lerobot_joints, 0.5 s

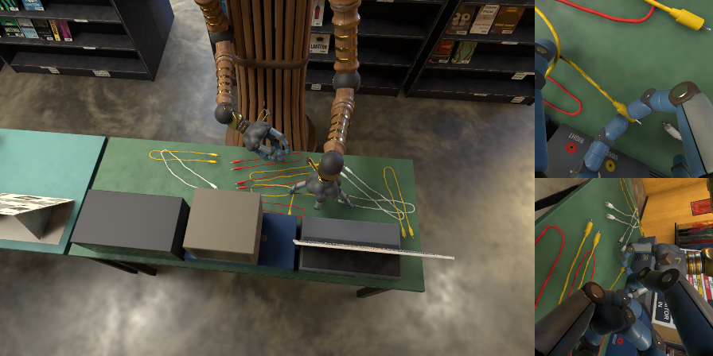R joints 10 -21 -20 114 56 -62 -16, 477 103 926, 38 85 -37, 85 -15 51, 0, tips 0 17 153, 19 0 179, 0 -24 111, -20 0 179. L joints 53 16 -61 97 15 -101 0, 618 257 832, 6 -3 -100, -98 19 -6, 6, tips 0 19 161, 117 -1 176, 0 -6 160, -129 0 171. Torso joints 498. Base. Camera 1098 121 2061, -41 -6 -91, -9 100 -3
{"right_j1.pos": 9.9, "right_j2.pos": -21.2, "right_j3.pos": -20.3, "right_j4.pos": 114.0, "right_j5.pos": 55.5, "right_j6.pos": -61.7, "right_j7.pos": -16.0, "right_grip.pos": 0, "right_thumb_x.pos": 0.0, "right_thumb_y.pos": 16.8, "right_thumb_z.pos": 152.7, "right_index_x.pos": 19.4, "right_index_y.pos": 0.0, "right_index_z.pos": 178.5, "right_middle_x.pos": -0.1, "right_middle_y.pos": -24.3, "right_middle_z.pos": 111.1, "right_ring_x.pos": -20.2, "right_ring_y.pos": -0.5, "right_ring_z.pos": 179.3, "left_j1.pos": 52.5, "left_j2.pos": 15.8, "left_j3.pos": -60.8, "left_j4.pos": 97.1, "left_j5.pos": 15.1, "left_j6.pos": -100.8, "left_j7.pos": 0.1, "left_grip.pos": 3, "left_thumb_x.pos": 0.0, "left_thumb_y.pos": 18.9, "left_thumb_z.pos": 161.3, "left_index_x.pos": 116.7, "left_index_y.pos": -0.8, "left_index_z.pos": 176.2, "left_middle_x.pos": 0.3, "left_middle_y.pos": -6.3, "left_middle_z.pos": 160.5, "left_ring_x.pos": -129.1, "left_ring_y.pos": 0.3, "left_ring_z.pos": 171.0, "t1.pos": 498.3, "forward.pos": 0.0, "left.pos": 0.0, "turn_left.pos": 0.0}

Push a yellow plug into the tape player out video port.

{"right_j1.pos": 9.9, "right_j2.pos": -21.2, "right_j3.pos": -20.3, "right_j4.pos": 113.9, "right_j5.pos": 55.5, "right_j6.pos": -61.7, "right_j7.pos": -15.9, "right_grip.pos": 0, "right_thumb_x.pos": 0.0, "right_thumb_y.pos": 18.6, "right_thumb_z.pos": 153.5, "right_index_x.pos": 19.5, "right_index_y.pos": 0.0, "right_index_z.pos": 178.5, "right_middle_x.pos": -0.1, "right_middle_y.pos": -25.7, "right_middle_z.pos": 113.1, "right_ring_x.pos": -19.9, "right_ring_y.pos": -0.7, "right_ring_z.pos": 179.1, "left_j1.pos": 65.9, "left_j2.pos": 4.3, "left_j3.pos": -61.4, "left_j4.pos": 107.8, "left_j5.pos": 12.7, "left_j6.pos": -97.9, "left_j7.pos": -24.9, "left_grip.pos": 0, "left_thumb_x.pos": 0.0, "left_thumb_y.pos": 13.1, "left_thumb_z.pos": 157.3, "left_index_x.pos": 116.3, "left_index_y.pos": -0.1, "left_index_z.pos": 176.2, "left_middle_x.pos": 0.3, "left_middle_y.pos": 1.7, "left_middle_z.pos": 154.2, "left_ring_x.pos": -128.8, "left_ring_y.pos": 0.3, "left_ring_z.pos": 171.2, "t1.pos": 498.3, "forward.pos": -0.1, "left.pos": 0.0, "turn_left.pos": 0.0}
